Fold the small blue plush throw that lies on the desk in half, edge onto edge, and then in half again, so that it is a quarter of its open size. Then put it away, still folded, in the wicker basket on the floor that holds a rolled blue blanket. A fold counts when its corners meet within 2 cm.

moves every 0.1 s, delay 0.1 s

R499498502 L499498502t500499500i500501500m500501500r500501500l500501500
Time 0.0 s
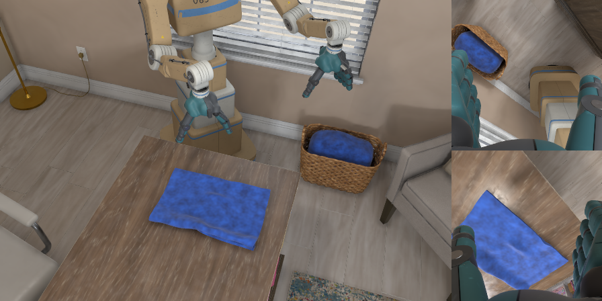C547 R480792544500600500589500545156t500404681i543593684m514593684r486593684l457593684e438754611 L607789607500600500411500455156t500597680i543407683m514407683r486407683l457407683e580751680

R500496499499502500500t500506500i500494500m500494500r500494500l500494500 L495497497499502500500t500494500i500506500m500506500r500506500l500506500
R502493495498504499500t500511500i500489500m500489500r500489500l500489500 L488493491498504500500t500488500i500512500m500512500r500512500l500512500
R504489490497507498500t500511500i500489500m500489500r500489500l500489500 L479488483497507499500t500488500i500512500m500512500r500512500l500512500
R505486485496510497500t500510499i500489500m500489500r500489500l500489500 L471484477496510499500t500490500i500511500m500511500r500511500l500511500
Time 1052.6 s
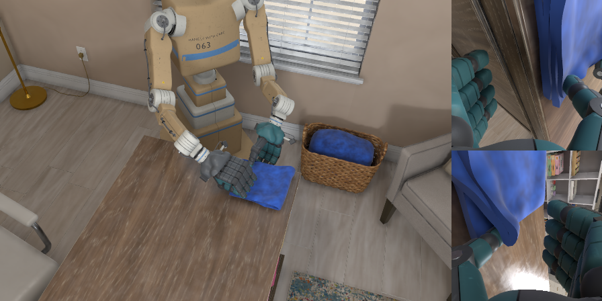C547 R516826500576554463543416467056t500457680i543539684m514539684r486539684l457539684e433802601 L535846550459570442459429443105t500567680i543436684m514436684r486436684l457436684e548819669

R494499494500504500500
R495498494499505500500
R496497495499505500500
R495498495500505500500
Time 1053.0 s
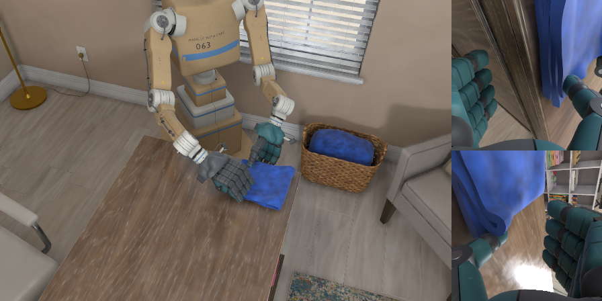C547 R514827497573554458541416464056t500457680i543539684m514539684r486539684l457539684e433802601 L535846550459570442459429443105t500567680i543436684m514436684r486436684l457436684e548819669

R494498495500505500500
R495498495500505501500
R495498495500504500500 Lt500497501
R495498495499504500500
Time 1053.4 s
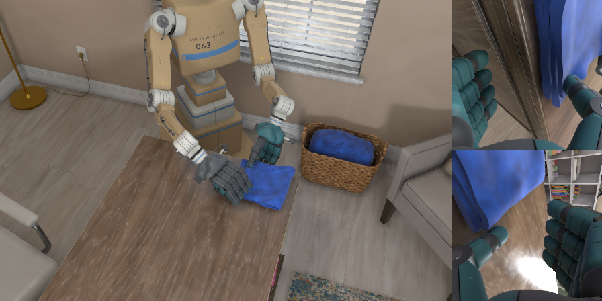C547 R512827493570554453538416461056t500457680i543539684m514539684r486539684l457539684e433802601 L535846550459570442459429443105t500567680i543436684m514436684r486436684l457436684e548819669

R492495498499504500500
R489489503500502500500 Lt500497500
R486487506
R485486508
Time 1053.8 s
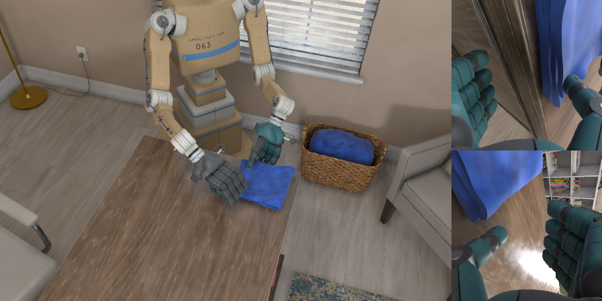C547 R507824493568554450537416460056t500457680i543539684m514539684r486539684l457539684e429803601 L535846550459570442459429443105t500567681i543436684m514436684r486436684l457436684e548819669

R485487508
R486486507
R486486507
R486487507
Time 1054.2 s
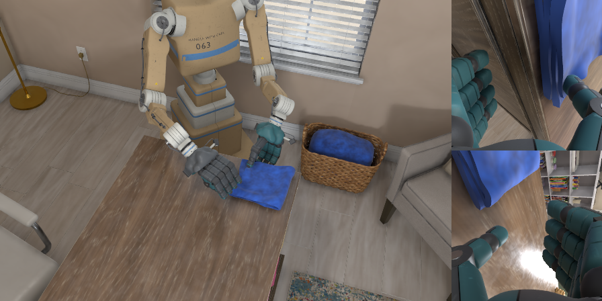C547 R500819496568554450537416460056t500457680i543539684m514539684r486539684l457539684e422805602 L535846550459570442460429443106t500568680i543436684m514436684r486436684l457436684e548819669

R489489505
hold
hold
R501498504i500499500m500499500r500499500l500499500
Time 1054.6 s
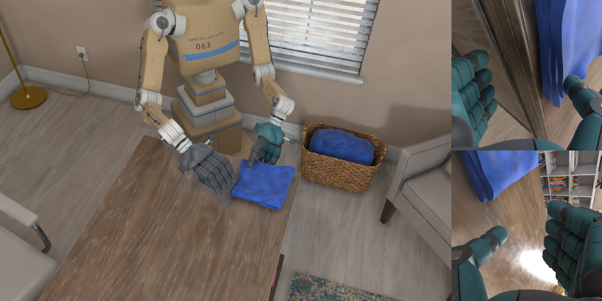C547 R497817497568554451537416460056t500457680i543539684m514539684r486539684l457539684e419804602 L535846550459570442460429442106t500568680i543436684m514436684r486436684l457436684e548819669

R500499514500500501500t500506500i500494500m500494500r500494500l500494500
R499501524t500511500i500488500m500488500r500488500l500488500
R500502532501499502500t500511500i500488500m500488500r500488500l500488500
R500503538t500511500i500494500m500494500r500494500l500494500
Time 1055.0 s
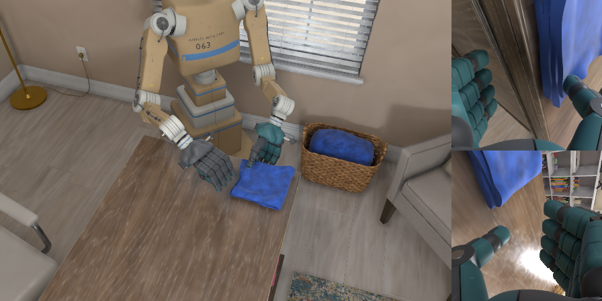C547 R497818506567556451539417459040t500464680i543530684m514530684r486530684l457530684e415810606 L535846550459570442459429443105t500568680i543436684m514436684r486436684l457436684e548819669

R500504540501498502500t500504500i500495500m500495500r500495500l500495500
R500505541502498502500t500504500
R503505541502498502500t500504500i500497500m500497500r500497500l500497500
R504506540502498502500t500505499
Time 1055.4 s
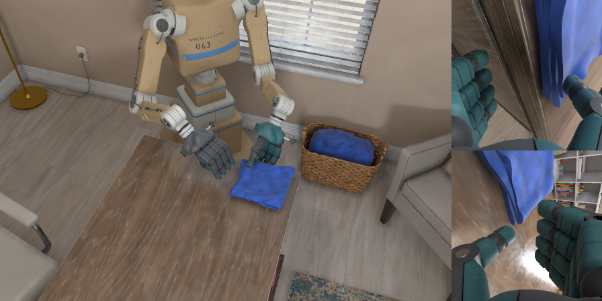C547 R498820523567558453542419459030t500470680i543525683m514525683r486525683l457525683e409818613 L535846550459570442459429443106t500568680i543436684m514436684r486436684l457436684e548819669

R507507539502498502500t500501500
R509509539502498502500t500502500i500499500m500499500r500499500l500499500
R510510537502498502500t500507498i500496499m500496499r500496499l500496499 Lt500496500
R511509533502498502500t500500501i500499500m500499500r500499500l500499500
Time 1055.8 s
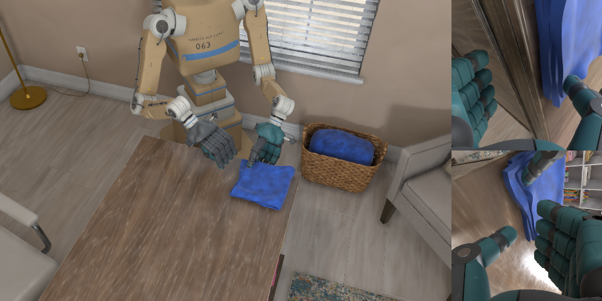C547 R501825539566561456545421458025t500473679i543524683m514524683r486524683l457524683e410826621 L535846550459570442459429443106t500568680i543436684m514436684r486436684l457436684e548819669

R510507525501498502500t500504499i500498499m500498499r500498499l500498499
R508505518501498501500t500498501i500502500m500502500r500502500l500502500
R505504515t500499501
R504502514501499501500i500502501m500502501r500502501l500502501
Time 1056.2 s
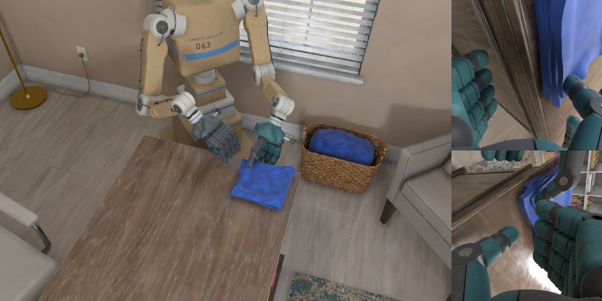C547 R504828548566562458547422458024t500474680i543523683m514523683r486523683l457523683e414831627 L535846550459570442459429442105t500567680i543436684m514436684r486436684l457436684e548819668

R505502513
R505502512
R503501508
hold
